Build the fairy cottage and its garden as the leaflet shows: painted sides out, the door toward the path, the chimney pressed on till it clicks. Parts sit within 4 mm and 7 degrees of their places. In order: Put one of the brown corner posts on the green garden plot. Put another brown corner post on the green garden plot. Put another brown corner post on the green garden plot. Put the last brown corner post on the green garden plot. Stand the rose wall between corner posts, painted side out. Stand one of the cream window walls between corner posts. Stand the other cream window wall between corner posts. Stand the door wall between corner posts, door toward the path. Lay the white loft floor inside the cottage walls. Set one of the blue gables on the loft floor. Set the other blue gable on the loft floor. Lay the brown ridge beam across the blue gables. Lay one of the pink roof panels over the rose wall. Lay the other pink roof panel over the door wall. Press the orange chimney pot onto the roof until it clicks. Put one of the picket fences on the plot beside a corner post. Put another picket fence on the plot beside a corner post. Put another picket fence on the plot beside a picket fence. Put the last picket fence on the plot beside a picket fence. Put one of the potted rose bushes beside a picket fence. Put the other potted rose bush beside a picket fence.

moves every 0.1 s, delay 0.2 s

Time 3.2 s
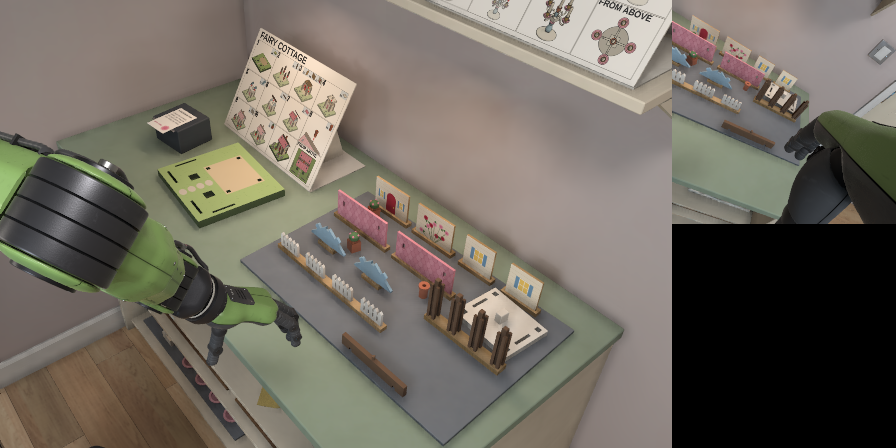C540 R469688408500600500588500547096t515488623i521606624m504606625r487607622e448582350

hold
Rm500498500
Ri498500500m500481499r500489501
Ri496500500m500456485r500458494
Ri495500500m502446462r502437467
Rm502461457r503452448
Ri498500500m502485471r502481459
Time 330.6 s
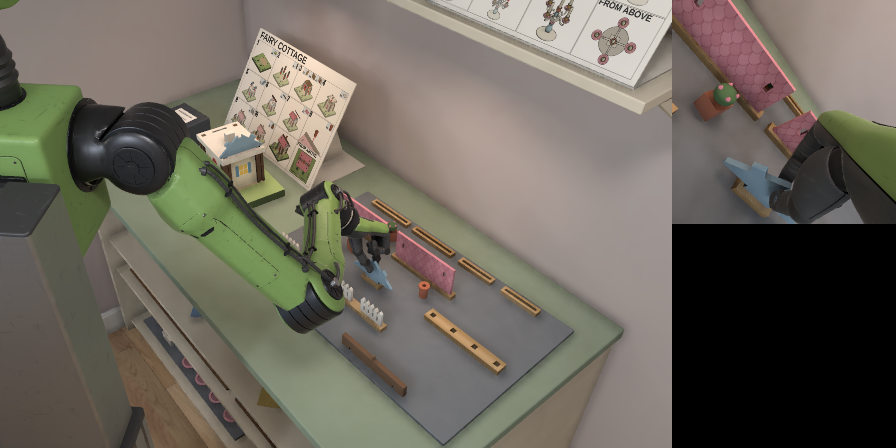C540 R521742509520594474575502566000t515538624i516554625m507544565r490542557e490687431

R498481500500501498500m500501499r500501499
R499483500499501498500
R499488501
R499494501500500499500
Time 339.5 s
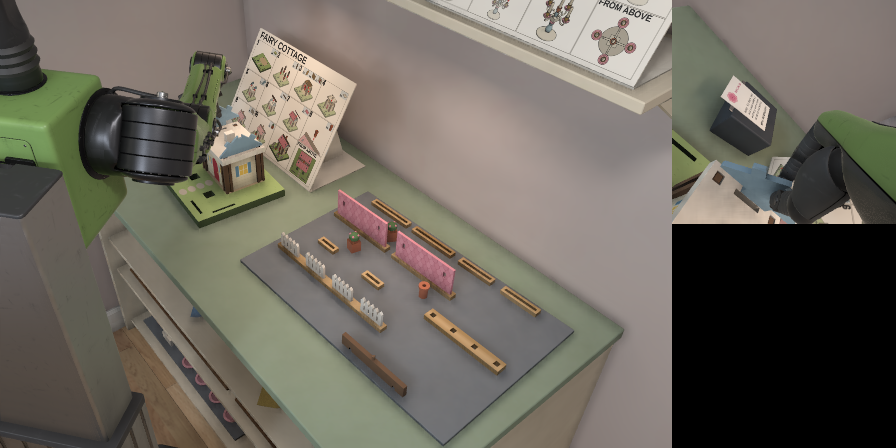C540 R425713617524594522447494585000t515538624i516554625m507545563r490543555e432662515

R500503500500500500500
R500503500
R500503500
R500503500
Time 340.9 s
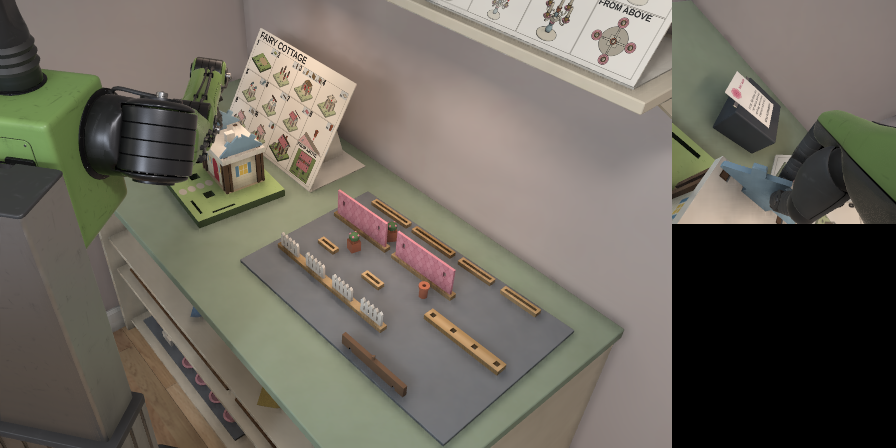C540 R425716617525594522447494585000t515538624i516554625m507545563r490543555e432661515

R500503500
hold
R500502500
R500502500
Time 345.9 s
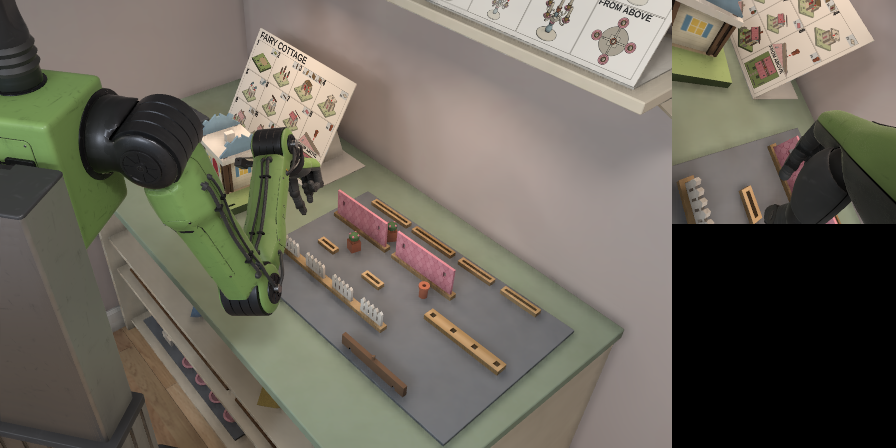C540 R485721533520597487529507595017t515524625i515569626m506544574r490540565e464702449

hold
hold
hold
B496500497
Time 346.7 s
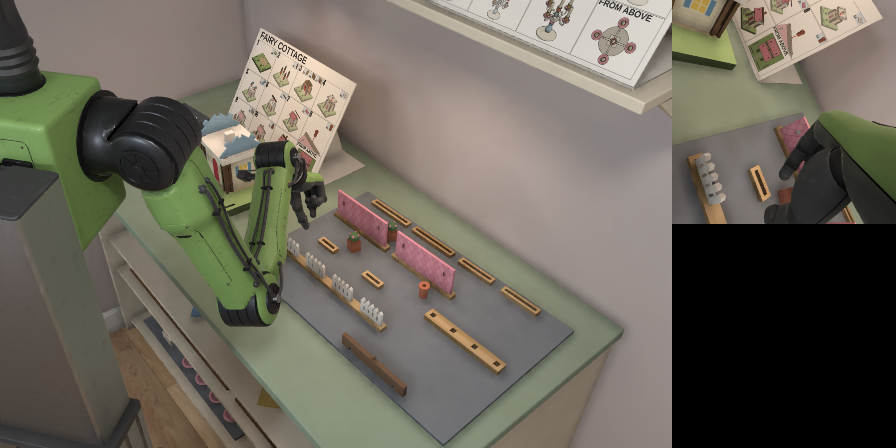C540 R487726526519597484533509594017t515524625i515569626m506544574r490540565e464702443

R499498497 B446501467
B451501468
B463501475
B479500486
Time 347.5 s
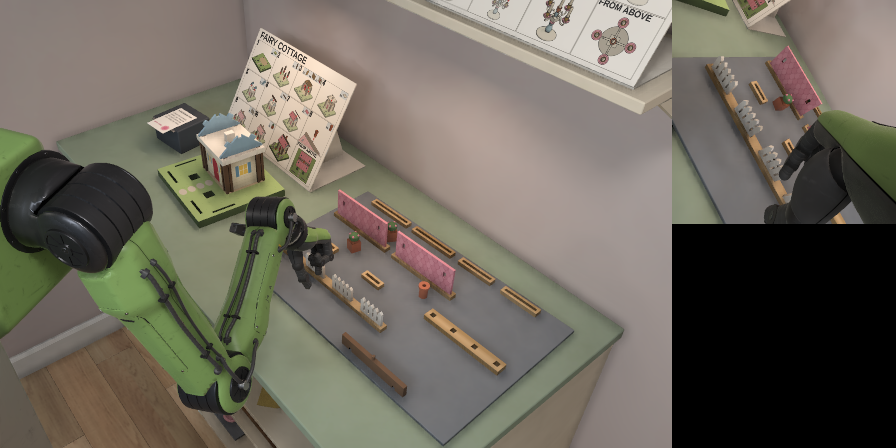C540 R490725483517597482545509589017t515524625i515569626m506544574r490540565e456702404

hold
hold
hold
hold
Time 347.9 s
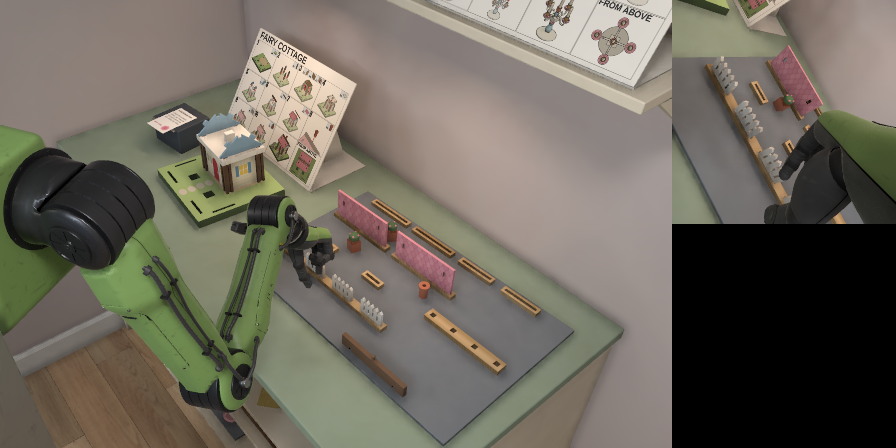C540 R490726483517597482545509589017t515524625i515569626m506544574r490540565e456702404

Rt500499500i500502500m500500501
Rt500491501i501511502m499501510
Rt500479501i501523501m498513533
Rt500470499i505527499m499543546
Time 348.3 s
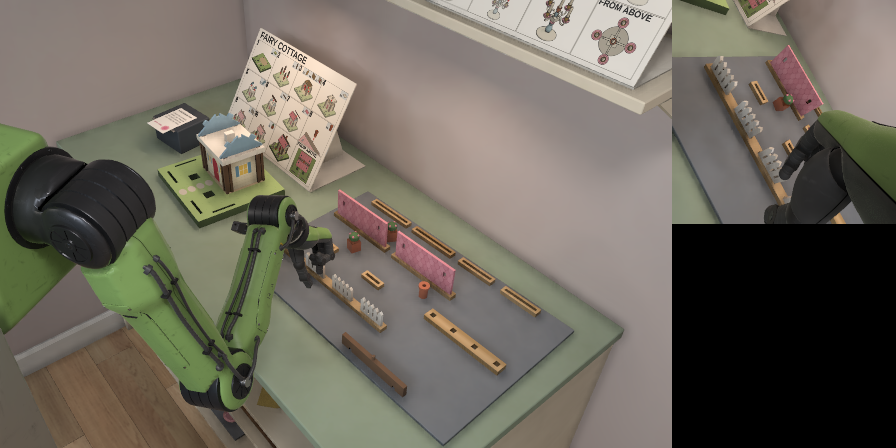C540 R490726483517597482545509589019t515524625i515570626m506544575r490540565e456702404

Rt500473497i506523497m500556536
Ri506514497m502541515
Rm502523501
hold
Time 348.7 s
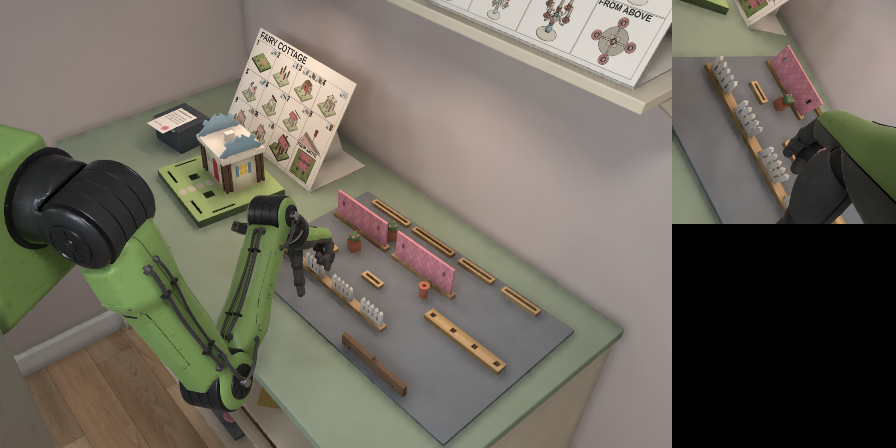C540 R490726483517597482545509589091t515491624i521602625m505592626r490540565e456702404

hold
R504502495500502500500t500509501i500493501m500495500
R510505489500505499500t500517501i500483501m500487500
R515507482500507498500t500516501m500487500
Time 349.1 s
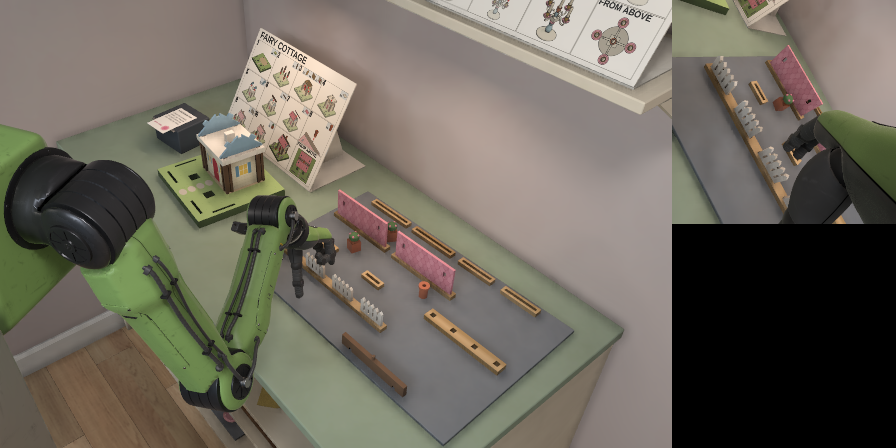C540 R490726483517597482545509589096t515488623i523605624m506605625r490540565e456702404

R518509478500508498500t500513500i500487500m500488500
R520508476501509498500t500514500i500487500m500488500
R520508476501509497500t500514500i500487500m500488500
R520506476501509497500t500512500i500488500m500488500
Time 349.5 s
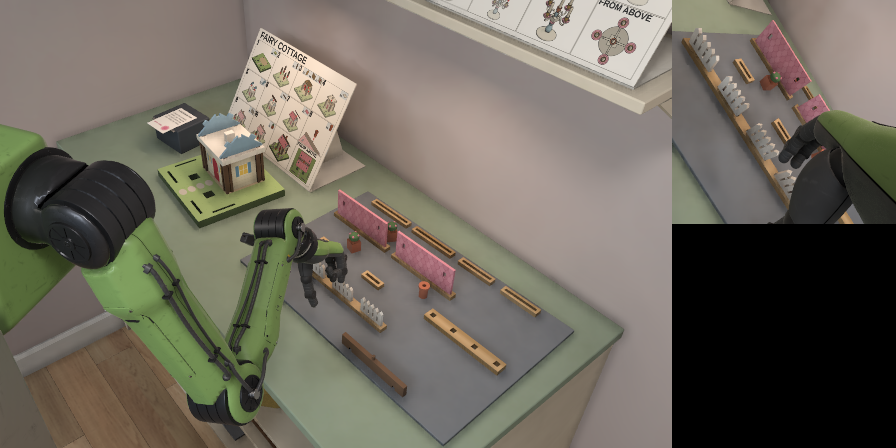C540 R497729475517596480554508584064t515508624i523585625m506589625r490540565e460701397

R519505476501509497500t500509500i500495500m500488500
R519503477501508497500t500502500i500496500m500495500
R519503478501507497500t500502500i500497500m500495500
R518502479501507497500i500499500m500499500
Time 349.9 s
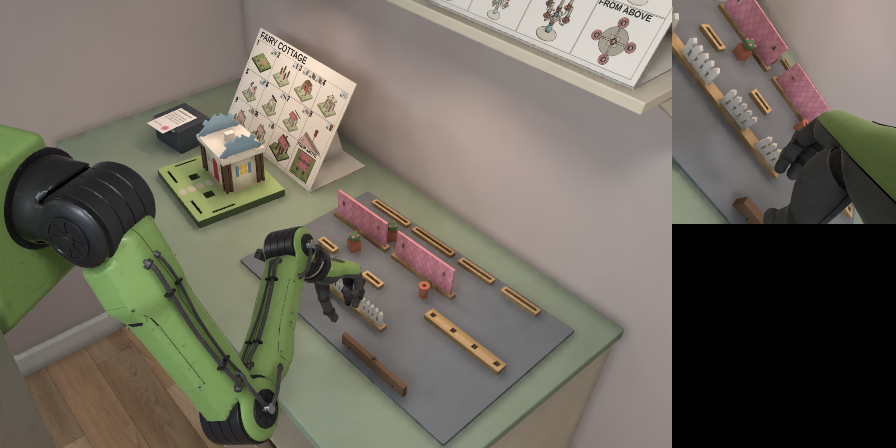C540 R505732465518596479565504576035t515523624i523573625m506573625r490540565e467697386

R517501479502507497500t501506499i500498500m500497499r500501499
R517499480502506497500t500501500i501500500m500499500r500500501
R516500481502505497500t501505499i500497499m500497499r500500499
R514504484502505498500t500500501i500499500m500500501r500500501
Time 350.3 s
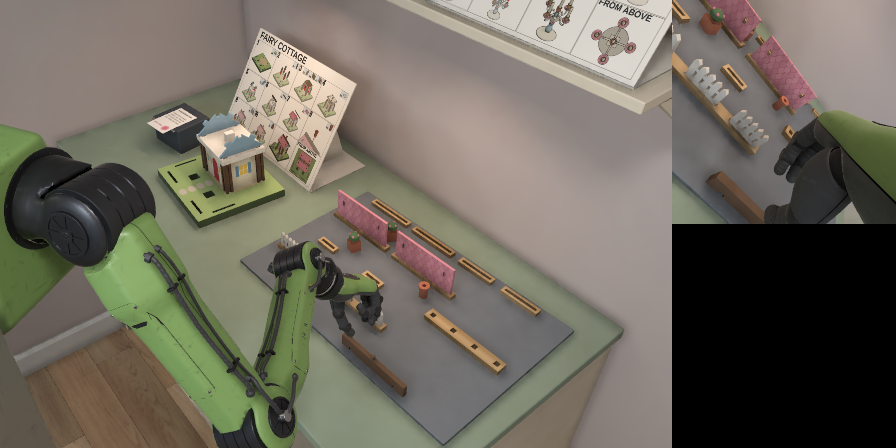C540 R513732456520596480573499569030t515526624i523570625m506570625r490540565e474690377

R512509487t500505499i500498500m500498500r500500499
R507513492501502500500t500497501i500501501m500500501r500500501
R503514497500501501500t500497500
R500509500500500501500m500501500
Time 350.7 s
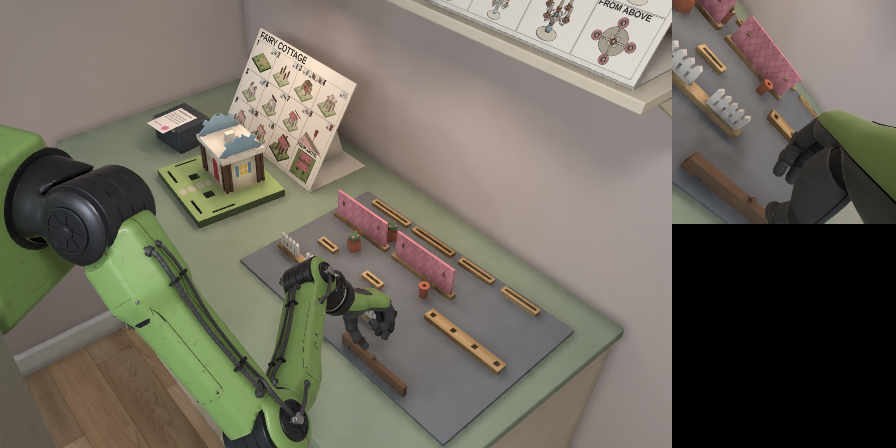C540 R518735450522596481576496564025t515528624i524568625m506569625r490540565e478684370

hold
hold
hold
R500505500
R501511501499499501500
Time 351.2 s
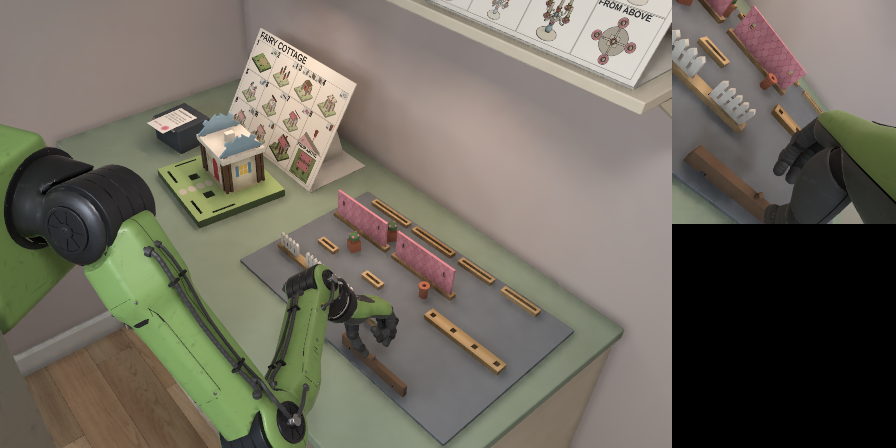C540 R518738450520596481577497564030t515525624i524569626m506569625r490540566e478685370

R501515501499499502500
R500515501
R500515500500499502500
R500514500
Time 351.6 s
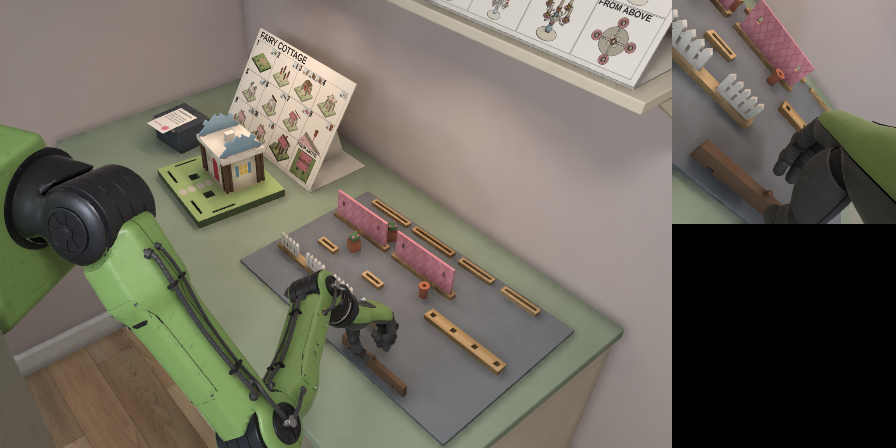C540 R519743450519596480576499565030t515525624i524569626m506569625r490540566e476687371

R500513500500500501500
R500511500500500501500
R500507500
hold
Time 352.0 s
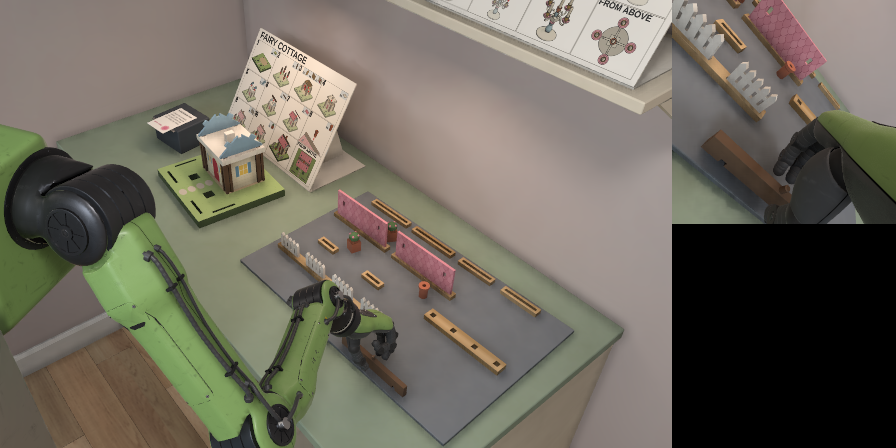C540 R519749450517597480576500565030t515525624i524569626m506569625r490540566e474689372

hold
Rt500504500i500495500m500496500
R499499500500500500500i500494500m500495500
Rt500504500i500494500m500495500
R500500500t500504500i500494500m500495500
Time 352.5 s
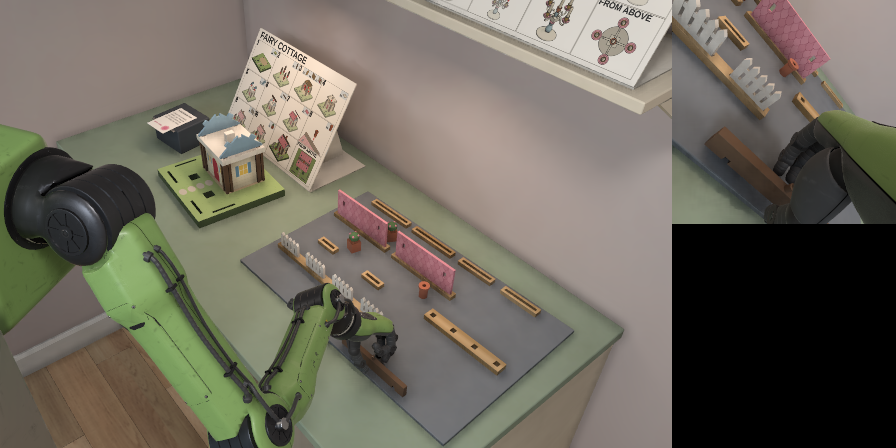C540 R519750450516597480575501566028t515525624i524568626m506568625r490540566e473689373

Ri500494500m500495500
Rt500503500i500494500m500495500
Rt500503500i500494499m500495500
Rt500504500i500493499m500495500
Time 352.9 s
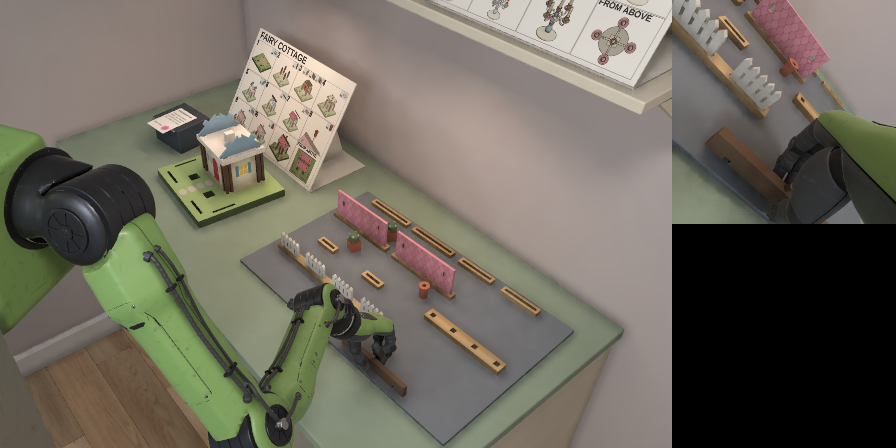C540 R519750450516597480575501566015t515531624i524560626m506561625r490540566e473689373

Rt500504500i500494500m500495500
Rt500499500i499500500m500495500
Rt500504499i499498499m500499499
Rt501512497i499495498m500497498r500500498
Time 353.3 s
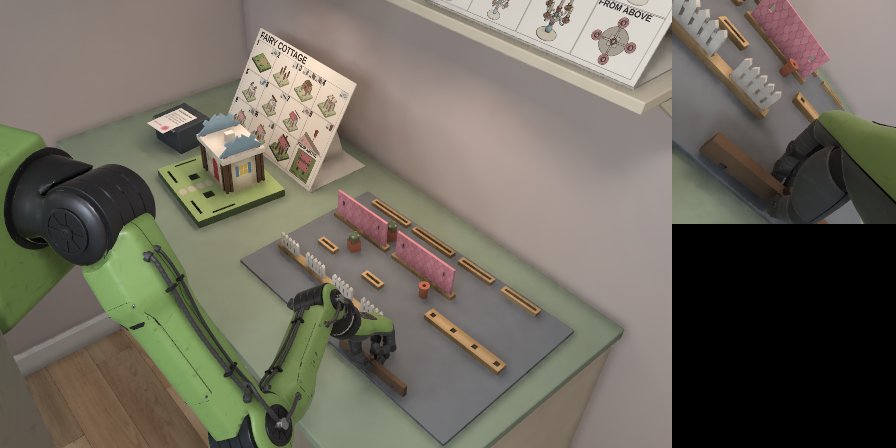C540 R519750450516597480575501566008t515533625i524554626m506556626r490540566e473689373

Rt502518494i499492497m499495496r500500497
Rt502518494i498491496m499492496
Rt502518494i497490496m499491496r500500497
R500499500r500500497
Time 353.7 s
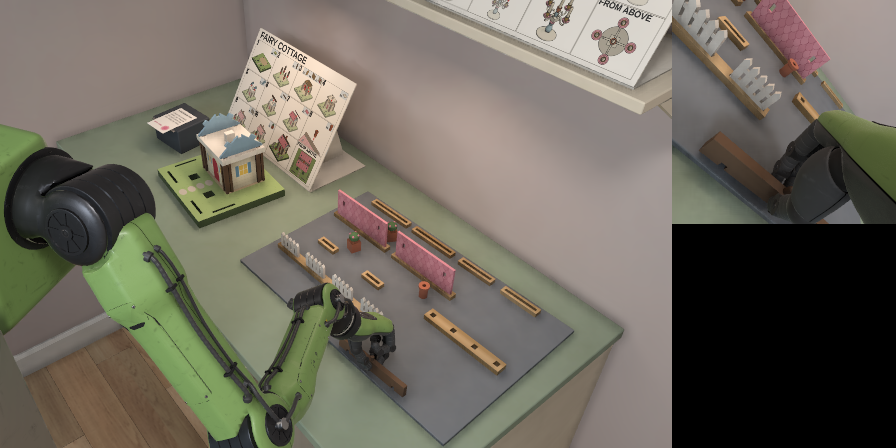C540 R519750450516597480575501566006t515534624i524554626m506555625r490540564e473689373

R500496500
R500491500500500499500m500492496r500501497
R499487500
R499484500500501498500
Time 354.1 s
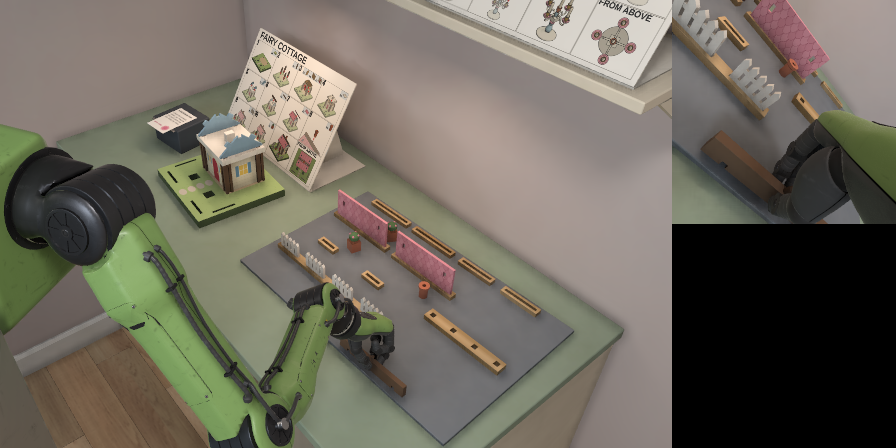C540 R519749450516597480575501566005t515534624i523554626m506554625r490540561e473689372

R499484500r500501498
R499486501500500498500
R500492501
R500497500r500501499
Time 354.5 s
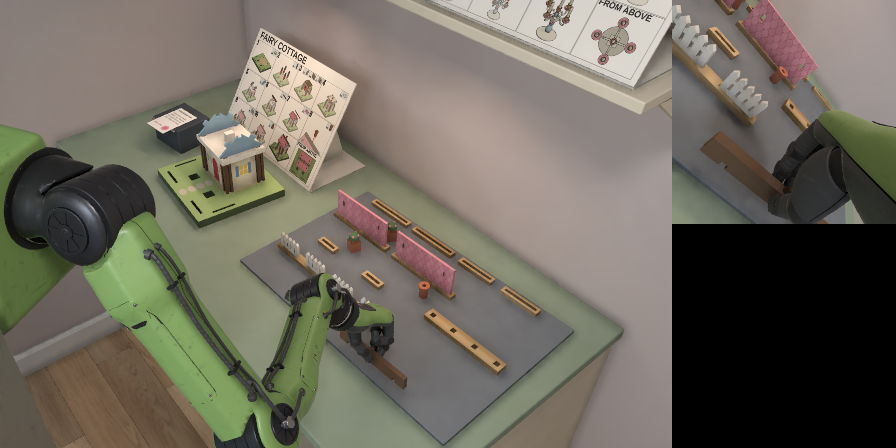C540 R518743450518596480576499565005t515534624i523554626m507554625r490541558e475687371

hold
hold
R505496501500503500500
R510491501500506499500
R516485501500510498500
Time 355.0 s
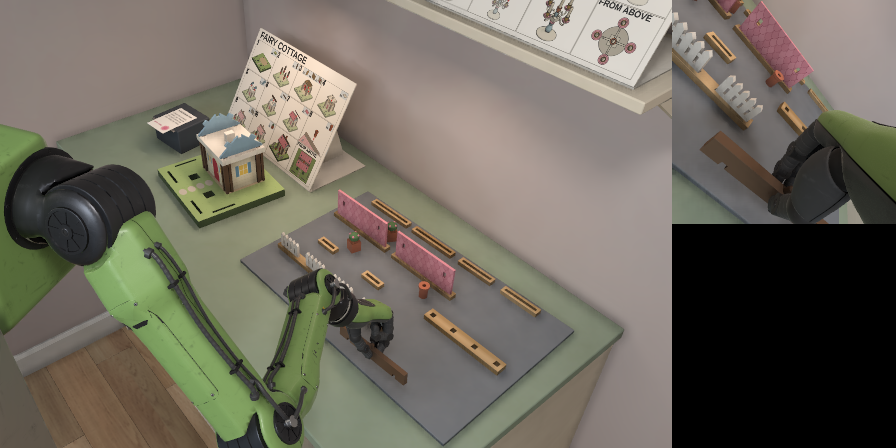C540 R518741450519596480576498565005t515534624i523554626m507554625r490543556e476686371

R521481501500513498500
R526475501500516497500
R527471499500518496500
R526469498501518496500
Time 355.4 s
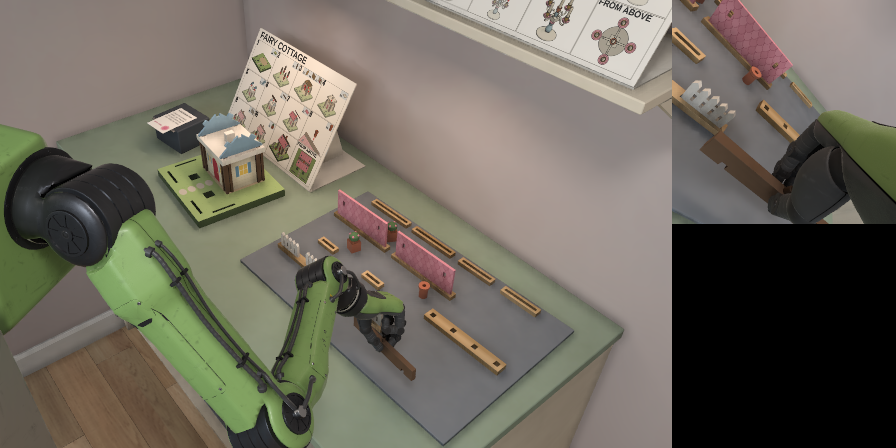C540 R525735450519596478584496554005t515534624i523554626m507554625r490543556e480685374

R525468497501518496500
R523468495502518496500
R521467494502518495500
R519467493503518495500
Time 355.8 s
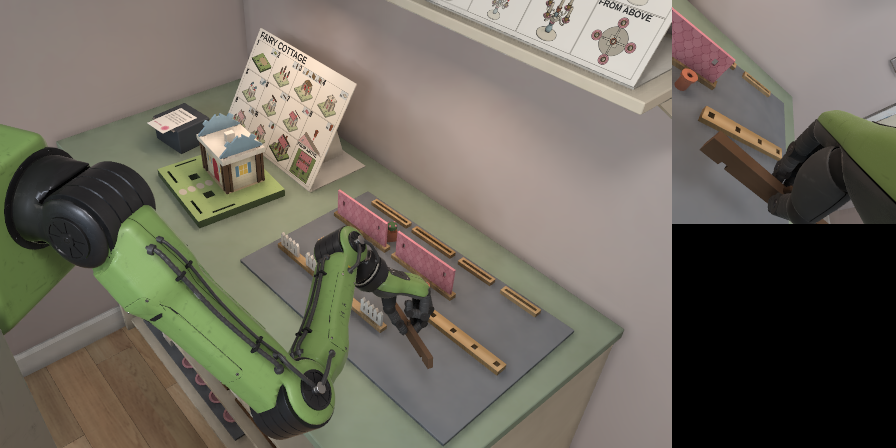C540 R536723450517595474595491530005t515534624i523554626m507554625r490543556e487682382

R518467493503518495500
R515468492503518496500
R513469491502517496500
R511473492502515496500
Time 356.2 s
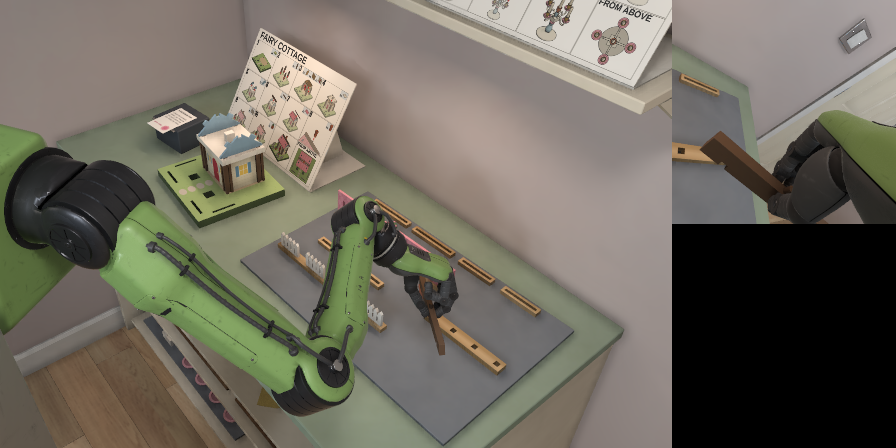C540 R544710447517595474599484504005t515534624i523554626m507554625r490543556e493677387

R508478493502512497500
R505484494502509498500
R503489495501506498500
R502494497500503499500
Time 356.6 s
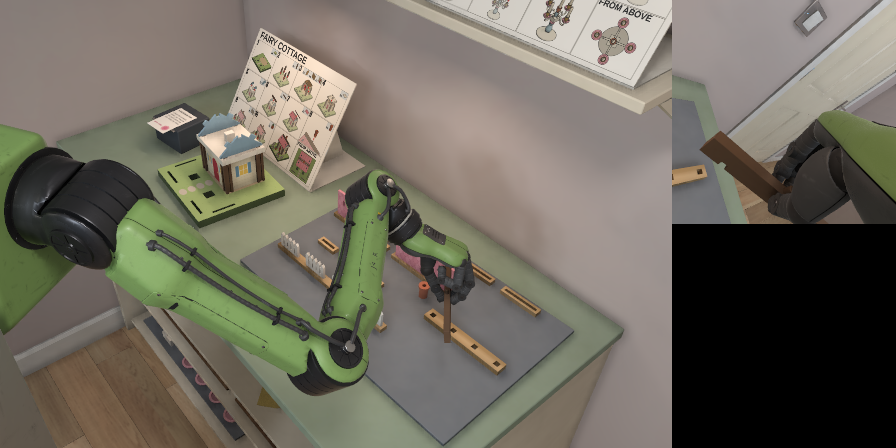C540 R549698445516595474596479481005t515534624i523554626m507554625r490543556e497673391

hold
hold
hold
B501500503
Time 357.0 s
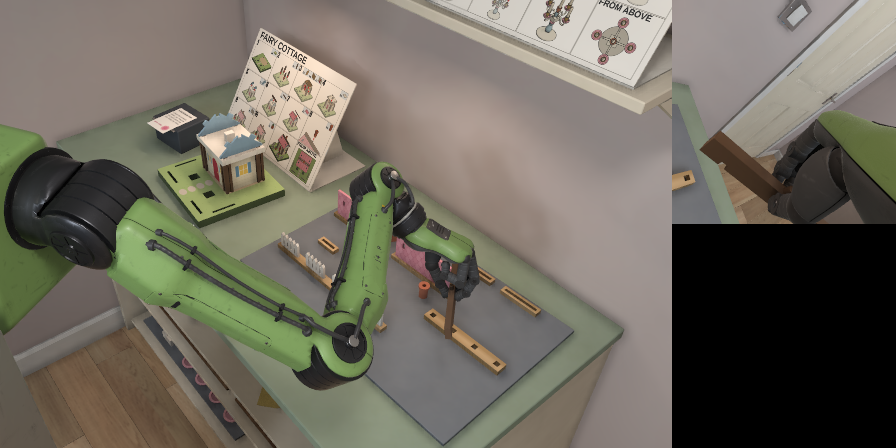C540 R550695443516595474594478476005t515534624i523554626m507554625r490543556e499672392

B503500509
B506500519
R499500502 B509500530
B513501541
R499499502500500500500 B516501550
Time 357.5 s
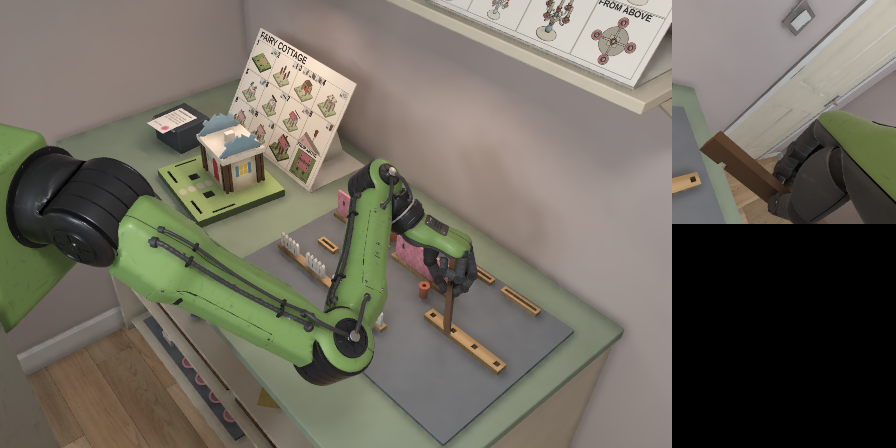C540 R549695448516595475595478478005t515534624i523554626m507554625r490543556e499672396

B518501558
B520501565
R499500501 B523502572
B525502578
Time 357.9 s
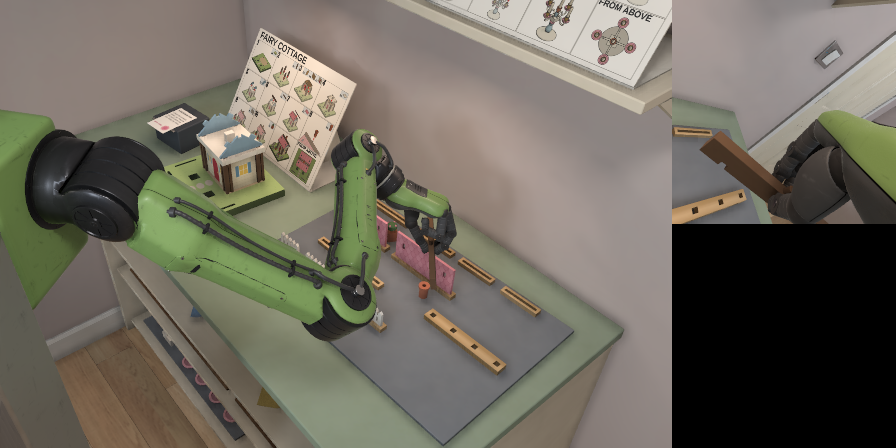C540 R543695476519595477597478491005t515534624i523554626m507554625r490543556e501672417

R499500502 B526502582
B526502584
B527503586
B528503586
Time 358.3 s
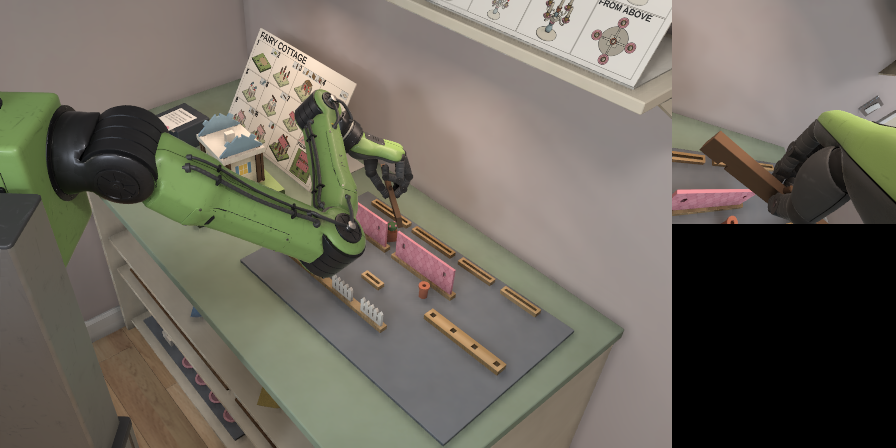C540 R526695518524596482597478512005t515534624i523554626m507554625r490543556e497672451

B527503584
B526503580
B525502576
B524502569
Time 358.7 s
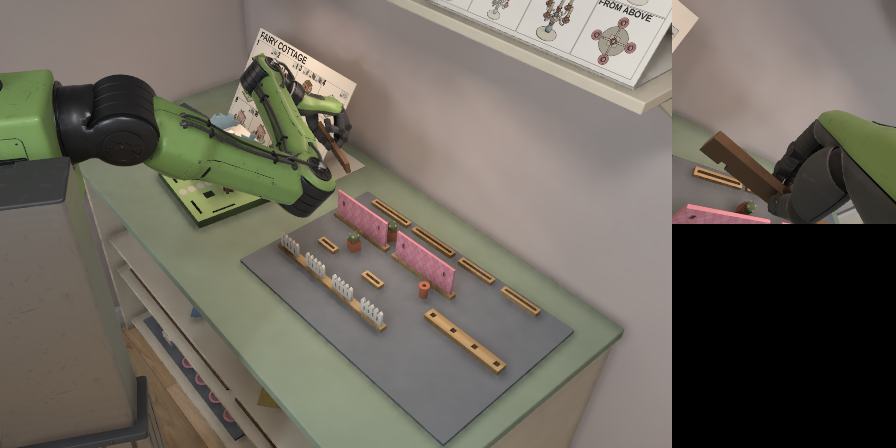C540 R495695560527595488591478535005t515534624i523554626m507554625r490543556e484672488

Rt501517494i499491497 B521502565
B519502558
B516502549
B514501539
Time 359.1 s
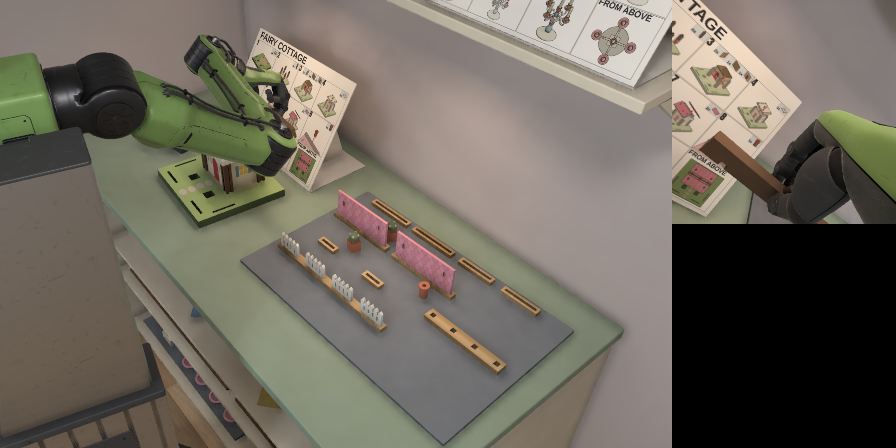C540 R461695589529595494581478554005t515534624i524554626m507554625r490543556e465672517

R501499499 B510501530
B507501521
R501500499 B504501512
R501500499
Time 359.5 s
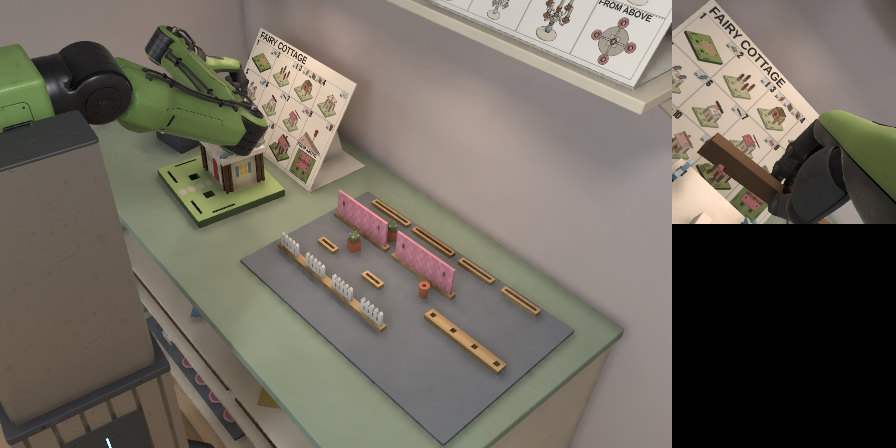C540 R439695603530595498574478563005t515534624i525553626m507555625r490543556e452672532

R501500499
hold
hold
hold
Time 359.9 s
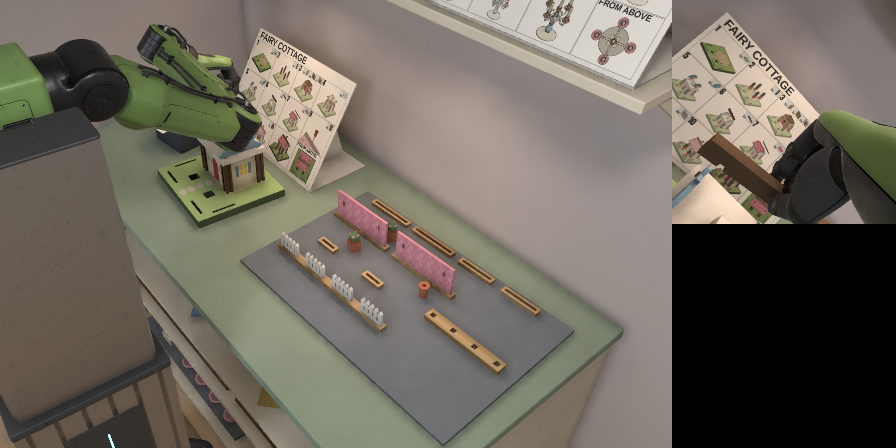C540 R435695605530595499573478565005t515534624i525553626m507555625r490543556e450672534

B500500500
R500495500t502518494e500495500
R500487500e500487500
R500480499e500481500
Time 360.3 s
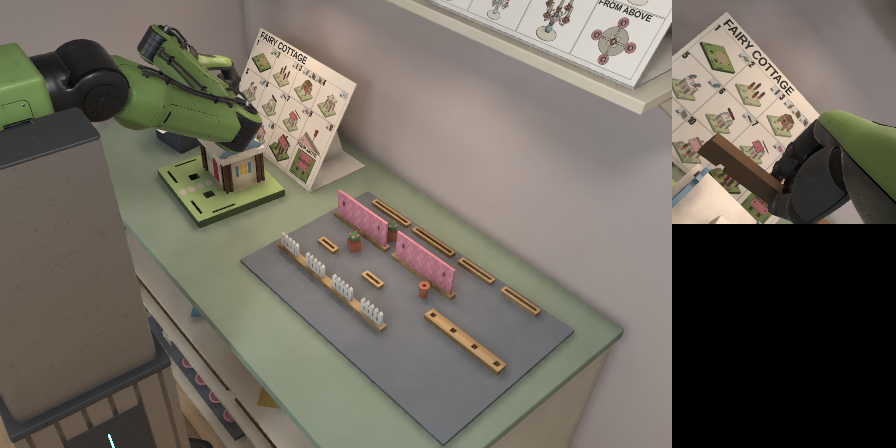C540 R435695605530595499573478565005t515534624i525553626m507555625r490543556e450672534

R500481499e500481500
R500486499e500486500
hold
hold
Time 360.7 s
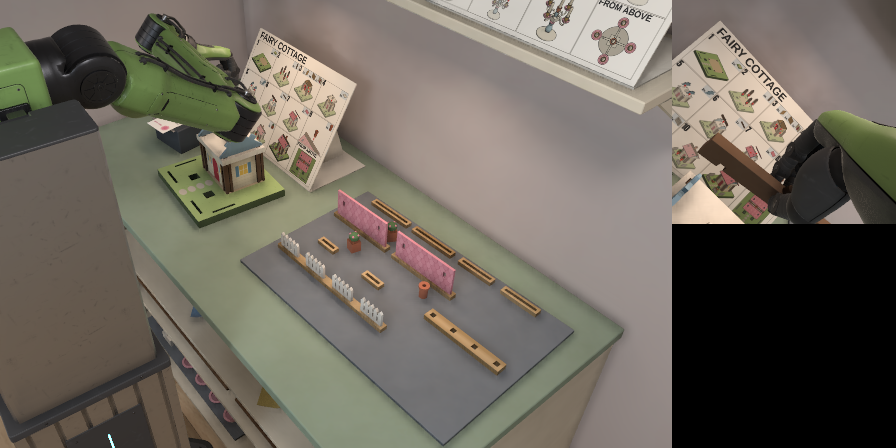C540 R435688605530595499573478565005t515534624i525553626m507555625r490543556e450665534

hold
hold
hold
R500504500499502501500
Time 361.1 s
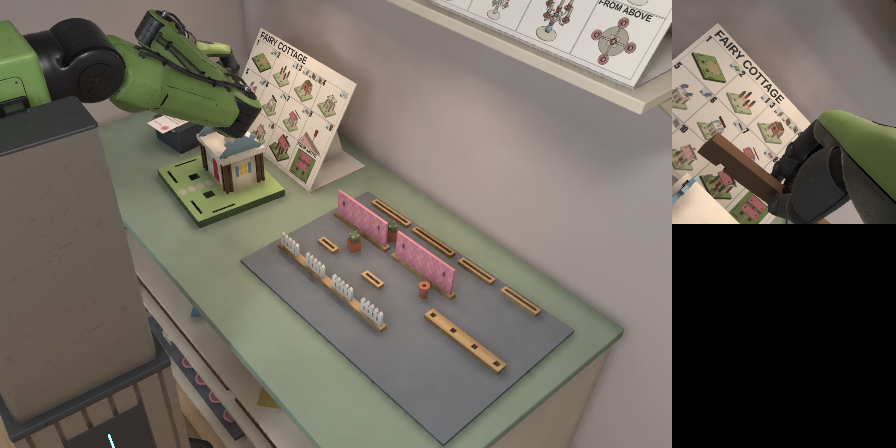C540 R435687605530595499573478565005t515534624i525553626m507555625r490543556e450663534

R500509501498504502500
R500514501497505503500
R500515501497506503500
R499516500497506503500
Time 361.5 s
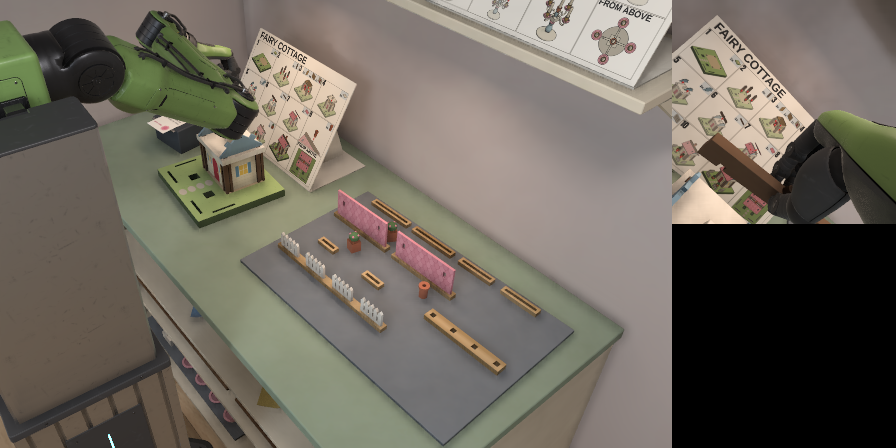C540 R435690605528596496576481563005t515534624i525553626m507555625r490543556e448664534

R499516500497506503500
R498516500497506503500t503518494
R499515500496506503500
R500514501496506503500
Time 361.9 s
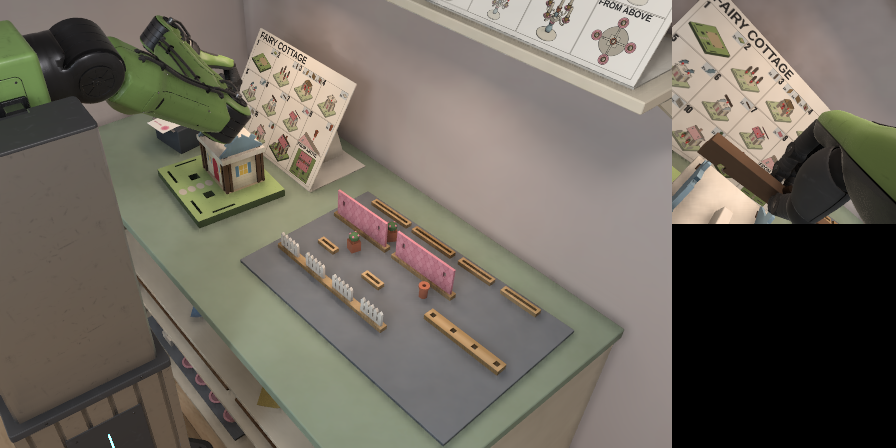C540 R435697605523597489582488556005t515534624i525553626m507555625r490543556e444667535

R500513501497505502500
R500513500
R500512499500500501500
R500508499
